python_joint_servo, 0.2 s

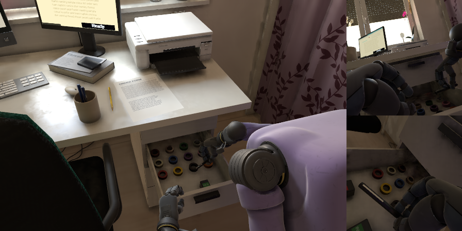R joints 77 -19 -76 82 21 -87 61, 505 223 151, -15 6 -99, 89 45 -11, 6, tips 17 28 105, 26 50 107, 7 50 107. L joints -18 -1 66 127 120 -72 -49, 330 408 208, 56 -53 -64, -79 -10 -61, 9, tips 17 -28 106, 26 -52 106, 7 -52 106. Torso joints 6. Camera -137 574 977, 73 -23 -64, -30 -95 0
right.servo_j([1.346, -0.326, -1.325, 1.434, 0.370, -1.511, 1.067])
right.gripper.move(0.006)
right.move_thumb(0.017, 0.028, 0.105)
right.move_index(0.026, 0.050, 0.107)
right.move_middle(0.007, 0.050, 0.107)
left.servo_j([-0.320, -0.023, 1.152, 2.218, 2.091, -1.259, -0.851])
left.gripper.move(0.009)
left.move_thumb(0.017, -0.028, 0.106)
left.move_index(0.026, -0.052, 0.106)
left.move_middle(0.007, -0.052, 0.106)
torso.move(0.006)

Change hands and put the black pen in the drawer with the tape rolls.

right.servo_j([1.399, -0.323, -1.441, 1.299, 0.444, -1.373, 1.107])
right.gripper.move(0.000)
right.move_thumb(0.018, 0.036, 0.103)
right.move_index(0.026, 0.044, 0.104)
right.move_middle(0.007, 0.047, 0.106)
left.servo_j([-0.319, -0.023, 1.150, 2.216, 2.089, -1.259, -0.852])
left.move_index(0.026, -0.052, 0.107)
left.move_middle(0.007, -0.052, 0.107)
